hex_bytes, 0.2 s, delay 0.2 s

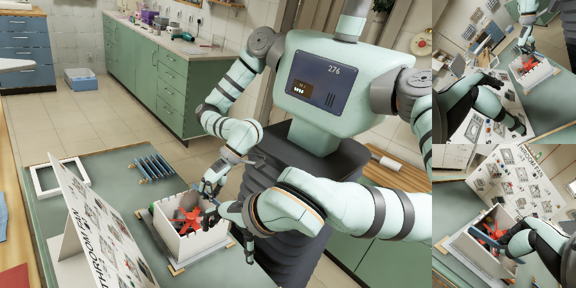R 59 526 601, 0 100 0, -81 0 -58, 0, tips 12 31 105, 18 42 105, 4 45 105. L 80 407 353, 0 100 1, 72 0 -70, 81, tips 13 10 103, 18 -89 104, 3 -90 105. Base. Camera 1512, 7 51 86, 99 -14 0

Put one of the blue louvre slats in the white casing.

7F67FE803800800800FF1800800800800800800800800800800800800800800800000800800800800800800800800800800800800
